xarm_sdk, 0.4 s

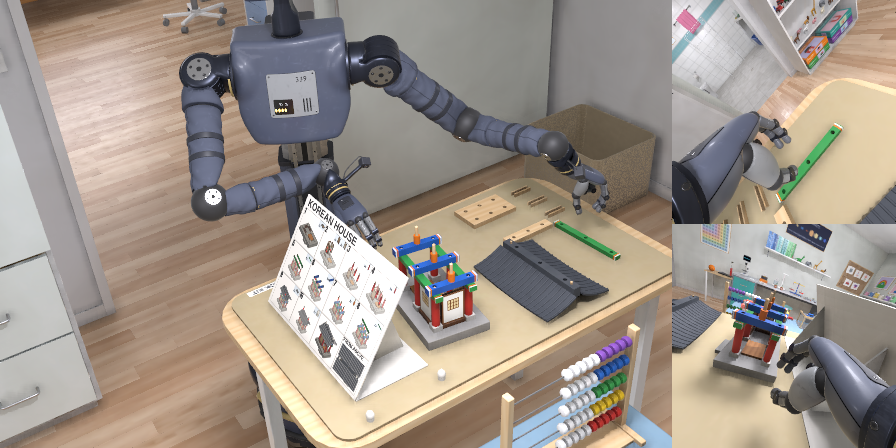R 328 171 119, 26 40 -88, 92 17 35, 31, tips 15 24 124, 24 70 126, 6 70 126, -10 40 66, -21 39 60. L 260 729 116, 0 -1 -100, 22 -98 1, 34, tips 15 -22 124, 24 -72 126, 6 -71 125, -10 -40 66, -21 -39 60. Base. Camera 1990 133 1263, -84 -3 -55, 3 100 -9
right.set_servo_cartesian([328.3, 170.6, 119.4, 158.6, -18.9, 107.5])
right.set_gripper_position(278)
right.move_thumb(14.7, 23.7, 124.2)
right.move_index(23.6, 70.0, 125.6)
right.move_middle(6.3, 70.2, 125.5)
right.move_ring(-10.0, 40.4, 66.2)
right.move_little(-20.9, 38.7, 59.8)
left.set_servo_cartesian([259.5, 729.4, 115.8, 179.6, 0.2, 12.6])
left.set_gripper_position(303)
left.move_thumb(14.7, -22.2, 124.4)
left.move_index(24.1, -71.7, 125.7)
left.move_middle(6.4, -71.2, 125.3)
left.move_ring(-9.6, -40.0, 66.2)
left.move_little(-21.2, -38.7, 59.8)
base.move(0.0, 0.0, 0.0)

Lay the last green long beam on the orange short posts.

right.set_servo_cartesian([328.4, 170.5, 119.5, 158.6, -18.9, 107.5])
right.set_gripper_position(281)
right.move_thumb(14.9, 23.8, 124.2)
right.move_index(23.6, 70.5, 125.6)
right.move_middle(6.2, 70.2, 125.5)
right.move_ring(-10.0, 40.5, 65.9)
right.move_little(-20.7, 38.6, 59.8)
left.set_servo_cartesian([259.6, 732.3, 79.5, 179.9, 0.2, 28.0])
left.set_gripper_position(302)
left.move_thumb(14.9, -21.7, 124.4)
left.move_middle(6.4, -71.2, 125.2)
left.move_ring(-9.7, -40.0, 66.4)
left.move_little(-21.0, -38.8, 59.8)
base.move(0.0, 0.1, 0.0)
